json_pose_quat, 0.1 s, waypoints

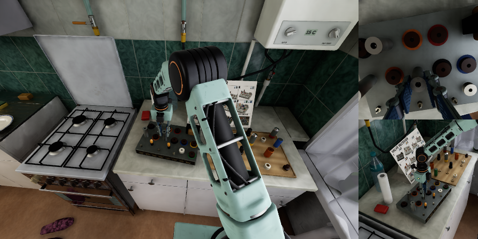R 522 278 104, 0 0 -100, -3 -100 0, 26. Base. Camera 2 143 713, 72 7 -69, 10 -100 0
{"arm": {"position": [0.522, 0.278, 0.104], "rotation": [0.000, 1.000, -0.016, 0.000], "gripper": 0.026}, "base": [0.000, 0.000, 0.000]}

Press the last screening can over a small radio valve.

{"arm": {"position": [0.522, 0.278, 0.097], "rotation": [-0.003, 1.000, -0.021, 0.001], "gripper": 0.018}, "base": [-0.001, 0.000, 0.000]}
